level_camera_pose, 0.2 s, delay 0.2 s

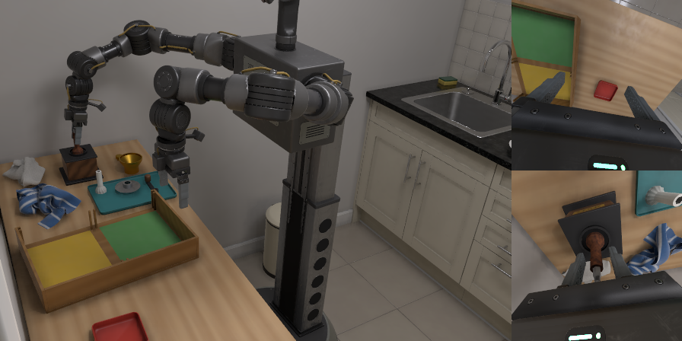R -637 854 1721, -15 98 -8, 48 0 -88, 44. L -178 684 1096, 0 100 0, 53 0 -85, 110. Base. Camera 1010, 2 49 87, 100 -5 0
R341714680485598492548500412044 L455671524500600500553500415110 B500500500

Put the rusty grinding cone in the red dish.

R341714680485598492548500412004
